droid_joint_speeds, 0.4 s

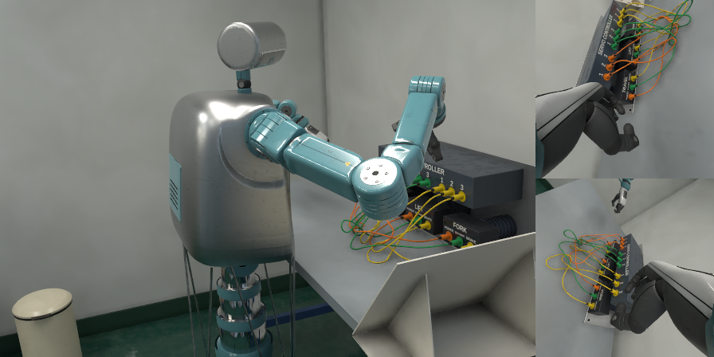R joints 50 69 -16 120 94 -78 -32, 449 -295 323, 34 -5 -94, 37 93 8, 12, tips 17 28 106, 17 66 108, 7 43 74. L joints 48 90 -49 118 86 -43 -23, 443 381 181, 18 17 -97, -68 73 0, 12, tips 18 -28 106, 18 -66 108, 7 -44 74. Torso joints 318. Base. Camera -337 -1374 653, 30 92 -26, 94 -33 -7

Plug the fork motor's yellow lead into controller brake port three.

[-0.44, 1.01, 0.30, 0.06, 0.56, 0.43, 0.04, 0.88, 0.000, 0.000, 0.000, 0.000, 0.000, 0.000, 0.000, 0.000, 0.000, 0.00, 0.00, 0.00, 0.00, 0.00, 0.00, -0.01, 0.87, 0.000, 0.000, 0.000, 0.000, 0.000, 0.000, 0.000, 0.000, 0.000, 0.001, 0.000, 0.000, 0.000]
